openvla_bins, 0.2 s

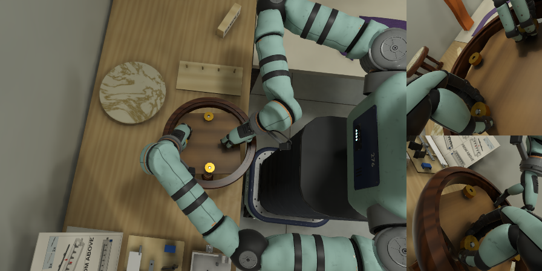R 98 21 880, -2 25 97, -97 22 -8, 21, tips 13 24 104, 20 56 105, 5 59 105. L -58 16 879, -1 25 97, -33 91 -24, 22, tips 16 -19 105, 21 -53 106, 5 -55 106. Base. Camera 1841, 2 -25 -97

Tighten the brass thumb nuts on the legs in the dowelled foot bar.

128 128 128 128 128 128 76 125 114 132 129 136 130 128 137 131 128 128 128 128 128 128 82 131 134 129 128 125 128 128 124 129 128 128 128
